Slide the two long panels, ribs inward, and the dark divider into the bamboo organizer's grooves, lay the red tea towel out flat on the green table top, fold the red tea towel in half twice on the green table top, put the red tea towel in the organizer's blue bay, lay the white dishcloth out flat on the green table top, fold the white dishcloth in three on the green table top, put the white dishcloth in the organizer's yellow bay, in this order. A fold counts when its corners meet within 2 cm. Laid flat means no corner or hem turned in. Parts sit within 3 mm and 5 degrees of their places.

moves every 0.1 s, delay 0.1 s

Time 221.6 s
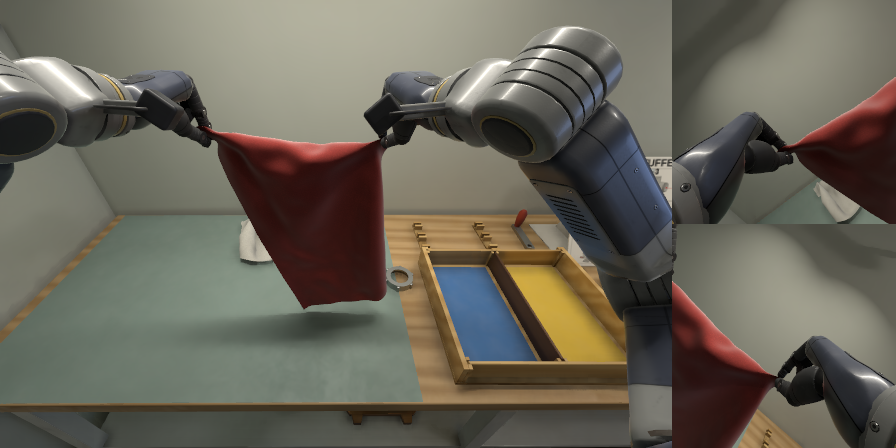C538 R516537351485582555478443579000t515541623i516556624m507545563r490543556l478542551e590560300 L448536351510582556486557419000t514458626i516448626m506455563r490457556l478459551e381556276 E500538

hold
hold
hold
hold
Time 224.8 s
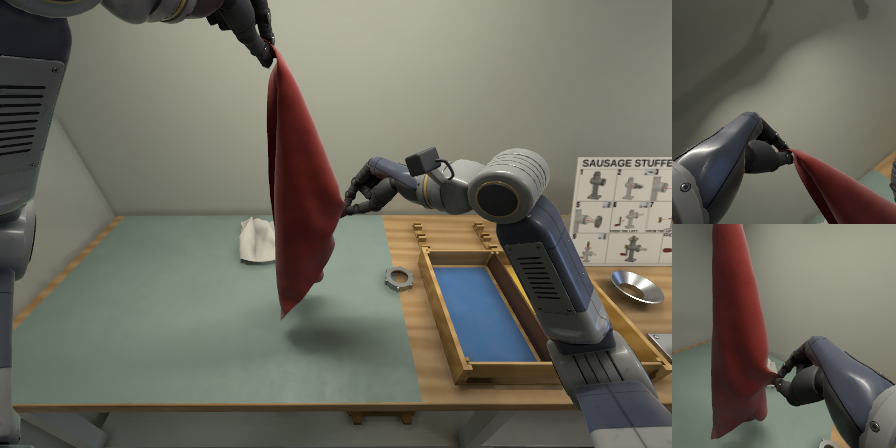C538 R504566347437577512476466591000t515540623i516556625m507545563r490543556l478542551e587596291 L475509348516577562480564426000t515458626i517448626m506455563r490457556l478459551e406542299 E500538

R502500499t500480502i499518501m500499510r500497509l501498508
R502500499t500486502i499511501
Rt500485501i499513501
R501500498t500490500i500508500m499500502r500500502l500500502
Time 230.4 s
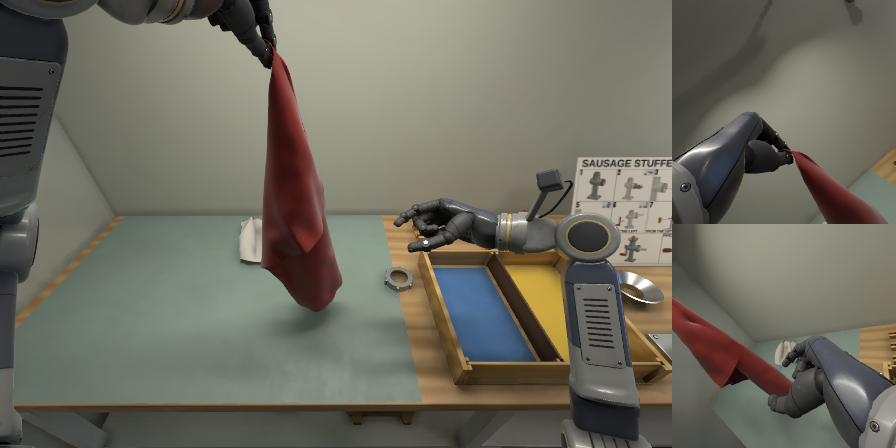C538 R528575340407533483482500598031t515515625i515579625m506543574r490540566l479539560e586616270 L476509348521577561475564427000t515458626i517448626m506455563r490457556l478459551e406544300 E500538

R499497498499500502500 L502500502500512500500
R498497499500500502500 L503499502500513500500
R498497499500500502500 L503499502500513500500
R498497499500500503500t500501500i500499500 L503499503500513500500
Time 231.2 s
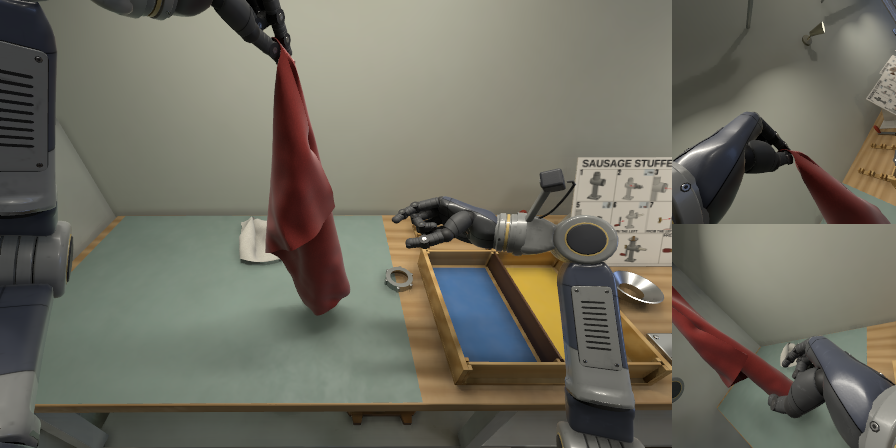C538 R527573340405526483483500598030t515516625i515578625m506543574r490540566l479539560e585618269 L480509352541577548449563442000t514458626i517448626m506455563r490457556l478459551e408554303 E500538

R498497499499500502500 L503499502500513500500
R498498499500500503500t500501500 L503499503500513500500
R498498498500500503500 L503499503500513500500
R499497498500500502500t500501500i500499500 L504500502500513500500
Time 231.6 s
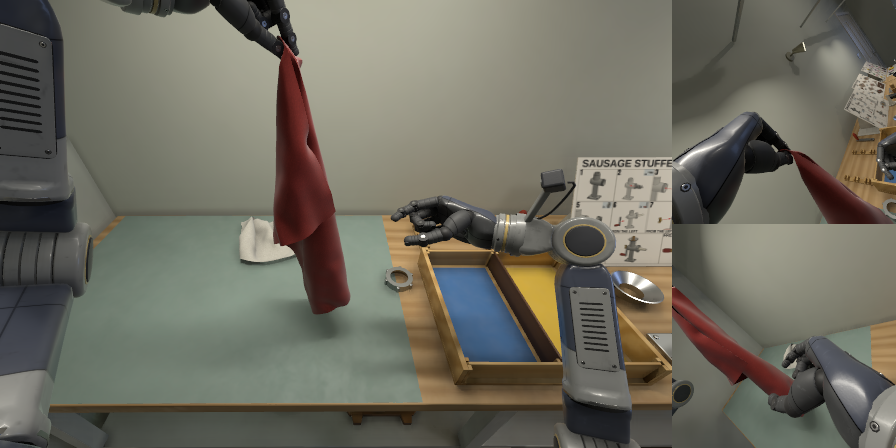C538 R526572340404522483482500598029t515516625i515577625m506543574r490540566l479539560e584618269 L481509353550578539438563453000t514458626i517448626m506455563r490457556l478459551e412555305 E500538

R499497498500500502500t499500500 L504500502500513500500
R498497499500500502500t500501500 L504499503500512500500
R498497499499500502500t499500500 L504499503500512501500
R499497498499500503500t500501500 L503499503500513501500
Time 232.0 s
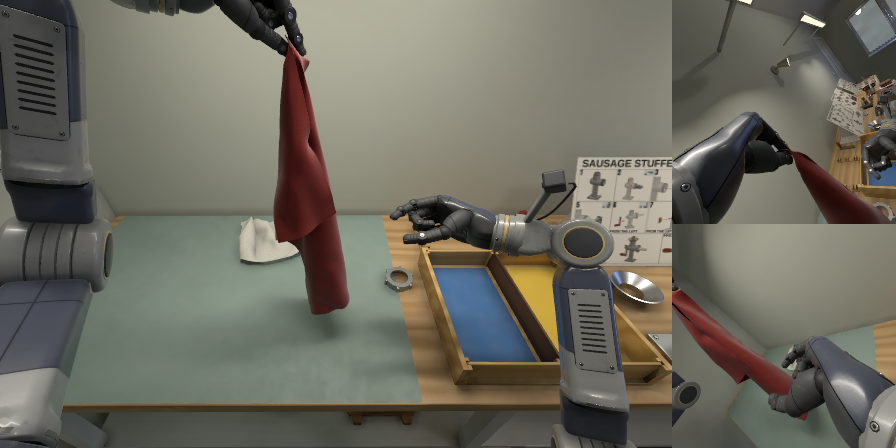C538 R526570340403519483483500598028t515517625i515577625m506543574r490540566l479539560e583619269 L484509355556578527429562468000t514458625i517448626m506455563r490457556l478459551e417555307 E500538

R499498498500500503500 L503499503500513500500
R499498499500500502500e502500500 L503498503499512500500
R498497499500500502500 L503499503499512500500
R499497499500500502500 L503499503500511500500
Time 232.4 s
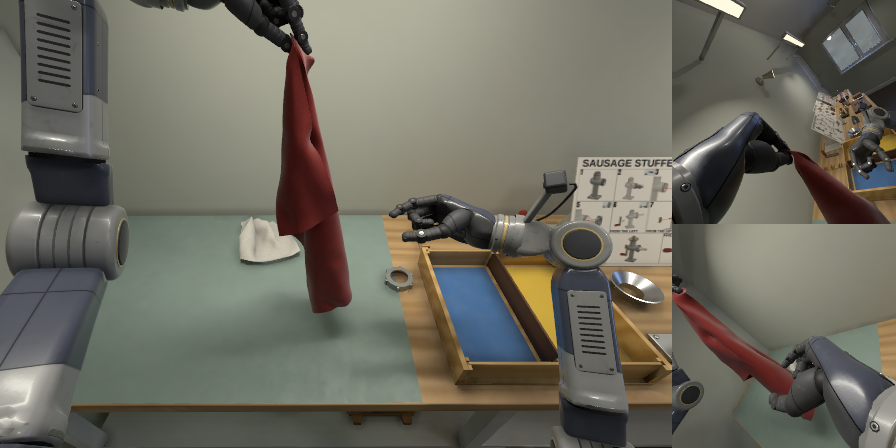C538 R525569340403515483483500598027t515517625i515577625m506543574r490540566l479539560e583619268 L485508356560578516424562479000t513458625i517448626m506455563r490457556l478459551e423550308 E500538

L503499501500508500500
R499499499500500501500 L502499499500505500500
hold
L499499499500501500500
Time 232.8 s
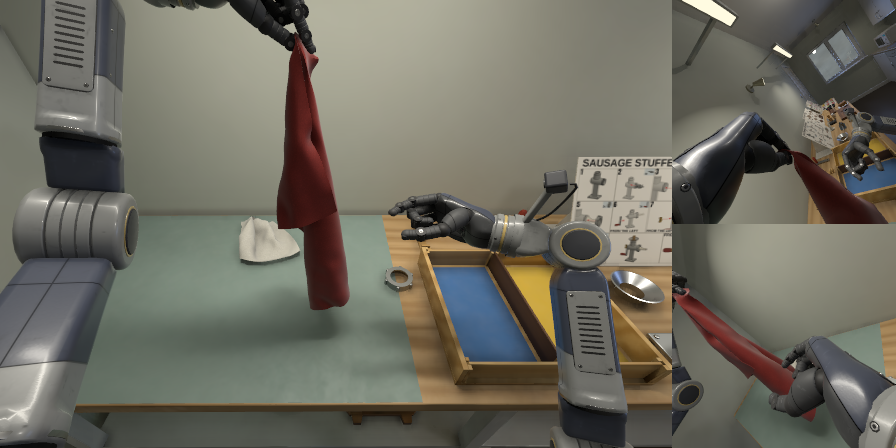C538 R525569340402514483482500598027t515517625i515577625m506543574r490540566l479539560e583619268 L486508357561578511423562486000t513458625i517448626m506455563r490457556l478459551e426547309 E500538

hold
hold
hold
hold
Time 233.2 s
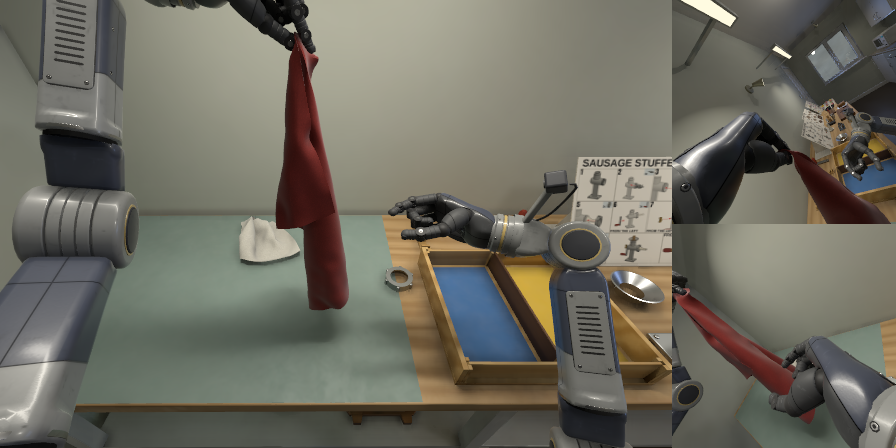C538 R525569340402514483482500598027t515517625i515577625m506543574r490540566l479539560e583619268 L486508357561578510423562486000t513458625i517448626m506455563r490457556l478459551e426547309 E500538

hold
L499500498
hold
hold
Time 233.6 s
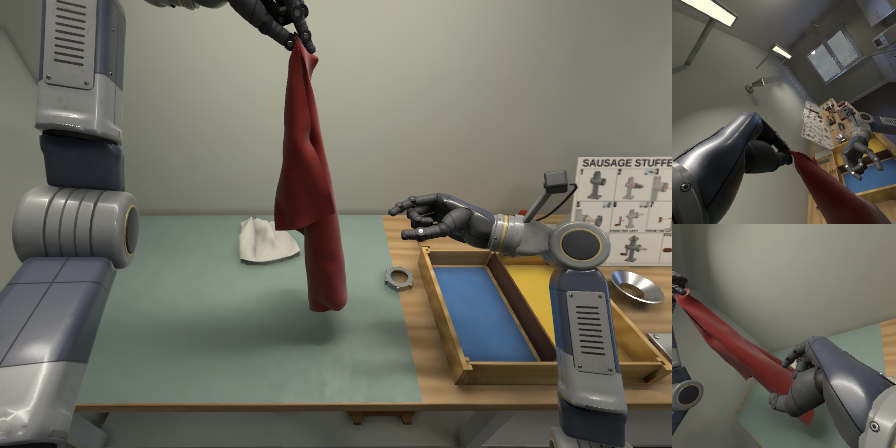C538 R525569340403514483482500598027t515517625i515577625m506543574r490540566l479539560e583619268 L486508357561578510423562486000t513458625i517448626m506455563r490457556l478459551e426547309 E500538

hold
hold
hold
hold
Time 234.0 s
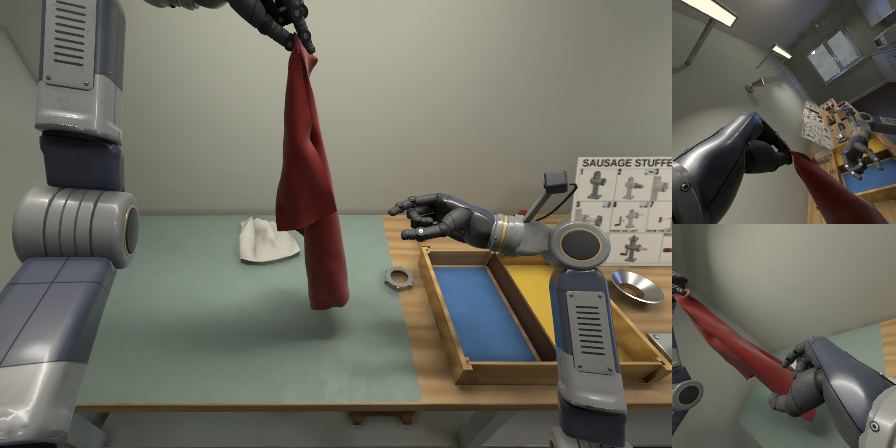C538 R525569340403514483482500598027t515517625i515577625m506543574r490540566l479539560e583619268 L486508357561578510423562486000t513458625i517448626m506455563r490457556l478459551e426547309 E500538

hold
hold
hold
hold
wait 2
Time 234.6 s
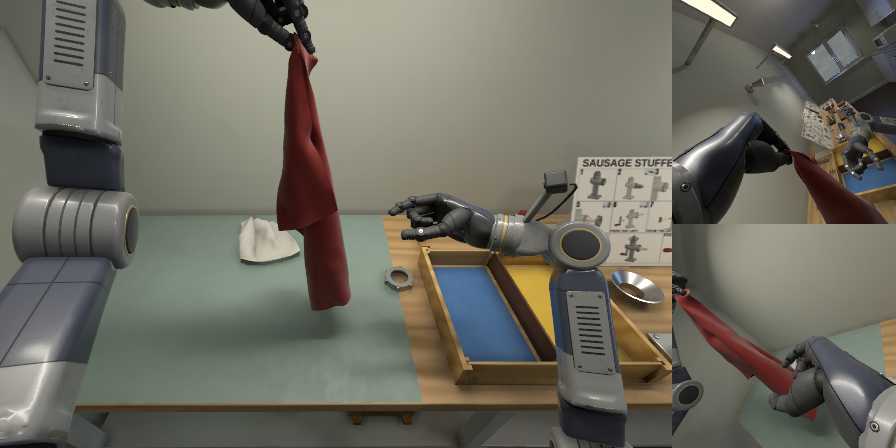C538 R525569340403514483482500598027t515517625i515577625m506543574r490540566l479539560e583619268 L486508357561578510423562486000t513458625i517448626m506455563r490457556l478459551e426547309 E500538

hold
hold
hold
hold
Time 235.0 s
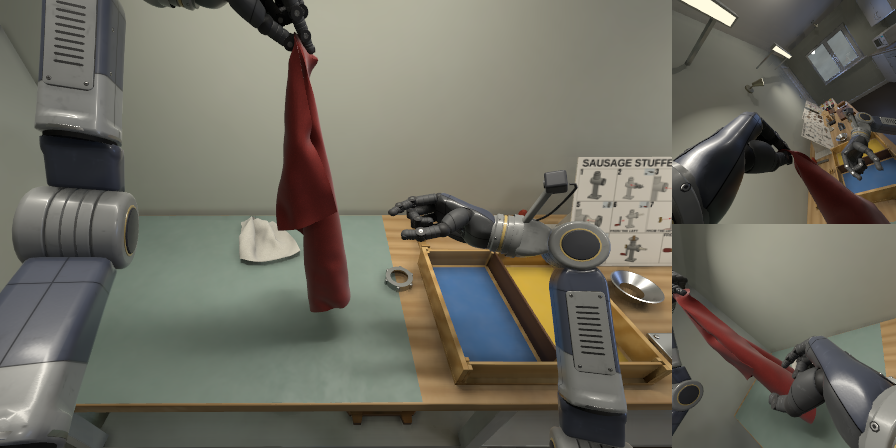C538 R525569340403514483482500598027t515517625i515577625m506543574r490540566l479539560e583619268 L486508357561578510423562486000t513458625i517448626m506455563r490457556l478459551e426547309 E500538

hold
hold
R495498499
R489496500500499500500t500506499i500494499m500500499r500500499l500500499
R482494502500498500500t500504500i499497500m499500500r500501500l500499500
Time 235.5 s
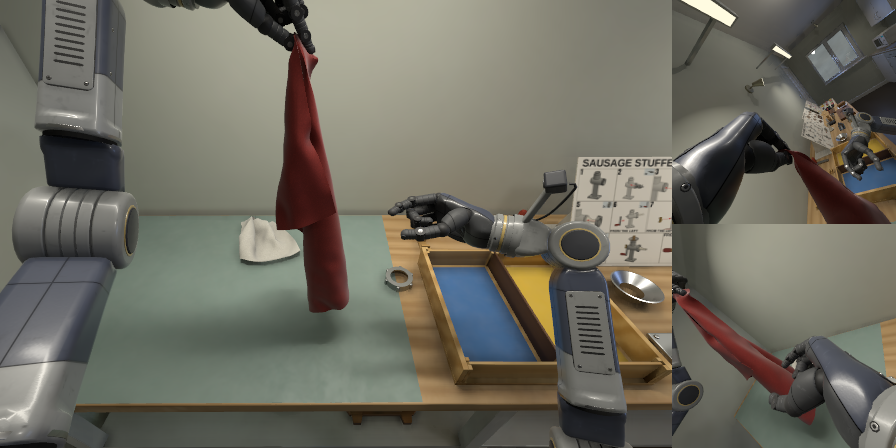C538 R523568340403514482482500598027t515518625i515576625m506543574r490540566l479539560e582619269 L486508357561579510423562486000t513458625i517448626m506455563r490457556l478459551e426547309 E500538

R476493504500497500500t500505500i500496500
R472491506500497500500t500503500i500497500m500500501r500500501
R471491506500497500500t500504500i500496500
R473492504500498500500t500504500i500496500l500501500
